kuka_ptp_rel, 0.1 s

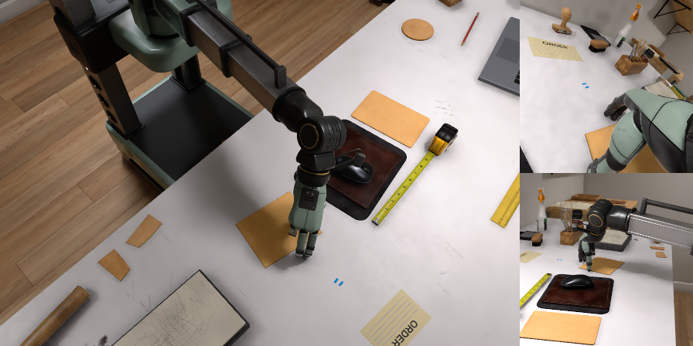R joints 12 96 149 172 -28 -72 52, 817 -242 15, 0 0 -100, 48 -87 0, 80, tips 15 -1 124, 24 94 126, 6 95 125, -10 40 66. Torso joints 430. Camera 991 -570 844, -36 38 -85, 73 69 -1

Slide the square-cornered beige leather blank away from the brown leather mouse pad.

PTP_REL {A1 0.41, A2 0.10, A3 -7.3, A4 -7.4, A5 0.53, A6 0.65, A7 -1.36}
GRIP(80.2)
SET_middle({middle_x 0.2, middle_y -1.0, middle_z -0.2})
